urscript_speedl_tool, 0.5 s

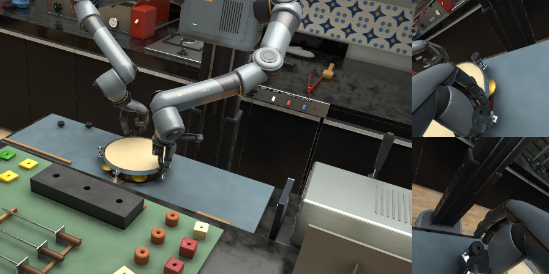R -156 733 1335, 1 100 0, 76 -1 66, 31, tips 17 23 124, 26 70 124, 6 71 125, -13 40 66. L -27 736 1137, 0 100 -1, 18 -1 -98, 17, tips 17 -29 124, 25 -62 124, 6 -64 124, -13 -42 57. Base. Camera 815, 7 48 88, 99 -14 0

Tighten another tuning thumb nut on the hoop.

speedl(in_tool([-0.001, -0.003, -0.001, 0.00, 0.01, -1.13]), a=5) # right
rq_move(208) # right
set_thumb([0.000, 0.016, 0.000]) # right
set_index([0.000, -0.012, 0.000]) # right
set_middle([0.000, -0.015, 0.000]) # right
set_ring([0.000, 0.000, 0.000]) # right
speedl(in_tool([0.001, 0.004, -0.002, 0.01, 0.01, 1.13]), a=5) # left
rq_move(202) # left
set_thumb([0.000, 0.022, 0.005]) # left
set_index([0.000, -0.008, 0.002]) # left
set_middle([0.000, -0.011, 0.004]) # left
set_ring([0.000, 0.000, 0.000]) # left
set_base([0.000, 0.000, 0.000])
